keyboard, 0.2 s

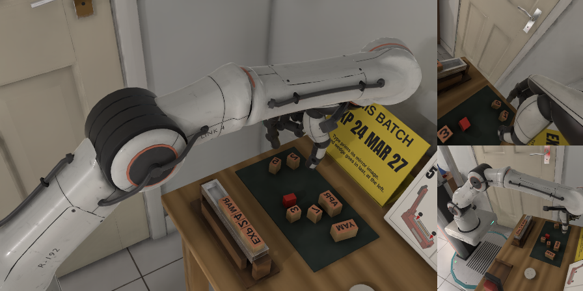R 154 719 707, 0 100 0, -68 0 74, 41, tips 21 23 177, 31 109 178, 1 62 106, -15 57 94, -30 55 84. Base. Camera 1528, 0 71 71, 100 0 0

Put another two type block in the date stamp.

> z2 thumb 0 -3 0 index -1 2 0
